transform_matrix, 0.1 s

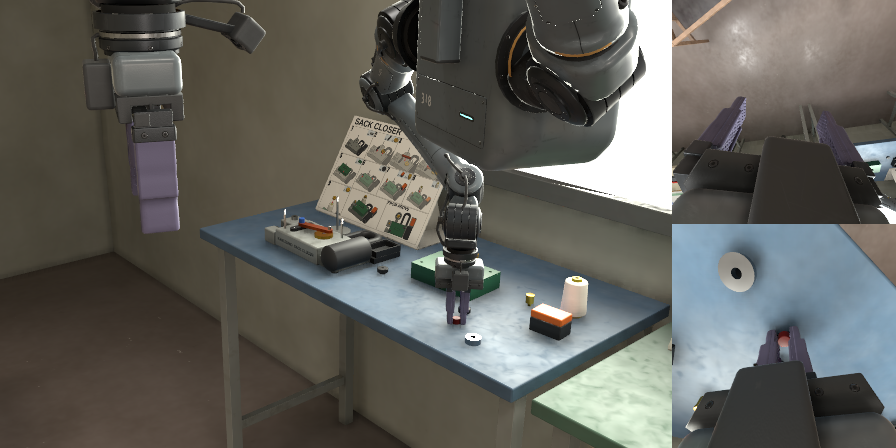R -99 -290 835, 0 0 -100, 92 -39 0, 16. L 541 374 1353, 0 0 -100, 0 -100 0, 94. Base. Camera 587 1011 1550, -29 -90 -33, -95 31 1
right matrix: 0.395 0.919 -0.002 -0.099 0.919 -0.395 0.002 -0.290 0.001 -0.003 -1.000 0.835; gripper: 0.016
left matrix: 1.000 0.000 0.000 0.541 0.000 -1.000 0.000 0.374 0.000 0.000 -1.000 1.353; gripper: 0.094
base: 0.000 0.000 0.000

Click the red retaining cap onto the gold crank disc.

right matrix: 0.394 0.919 -0.003 -0.099 0.919 -0.394 0.002 -0.290 0.001 -0.003 -1.000 0.838; gripper: 0.000
left matrix: 1.000 0.000 0.000 0.540 0.000 -1.000 0.000 0.374 0.000 0.000 -1.000 1.353
